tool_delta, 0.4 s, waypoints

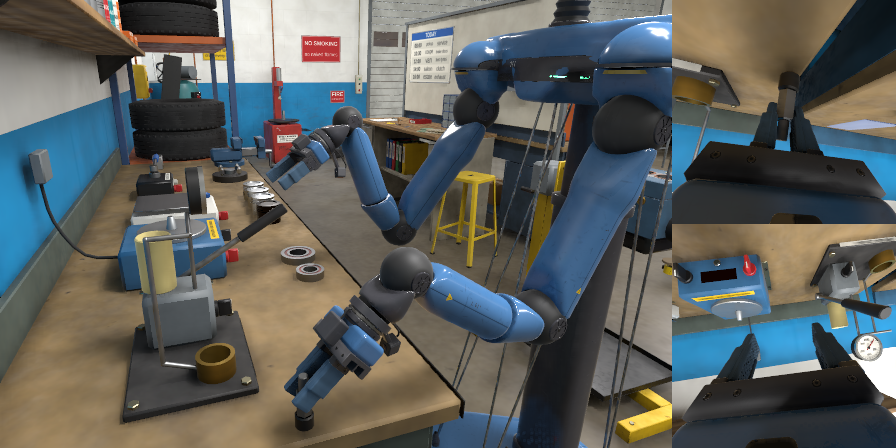R -136 233 1035, -74 56 -38, 46 0 -89, 75. L -49 417 509, -67 67 -32, 43 0 -90, 22. Camera 485, 0 32 95, 100 0 0

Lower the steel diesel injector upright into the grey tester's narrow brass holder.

R500500499 L448460479504500505487
